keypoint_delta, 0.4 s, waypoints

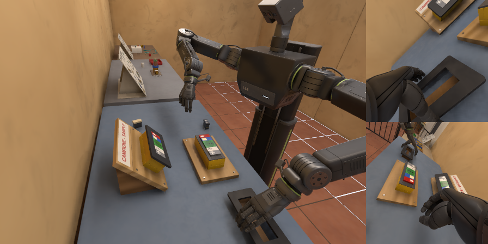R 46 405 798, 0 100 0, -25 0 -97, 6, tips 13 30 104, 19 48 105, 5 48 105, -8 34 55, -18 33 50. L 232 510 332, 0 100 0, 96 0 26, 81, tips 13 17 99, 18 -96 100, 3 -97 101, -11 -98 98, -24 -95 81. Base. Camera 539, 2 51 86, 100 -4 0

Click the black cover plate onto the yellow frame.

R500500500499500496501500505t500500500i500500500m501500500r500500501l500500500 L499503499t500499500i500501500m500501500r500501501l500501501 B500500500
